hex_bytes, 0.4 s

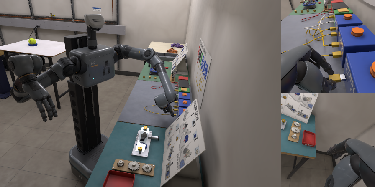R -399 473 711, 0 100 0, 78 0 -63, 96, tips 17 -13 122, 29 106 123, 6 107 125, -18 107 121. L 251 741 1121, 51 86 -2, 11 -8 -99, 2, tips 18 -34 124, 25 -59 125, 6 -45 63, -14 -43 56. Base. Camera 789, 2 46 89, 100 -4 0

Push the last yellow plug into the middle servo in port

80080080080080080000080080080080080080080080080080080080084180282D800800800FFF7F67DB7F18018217F4800800800800800800800800800
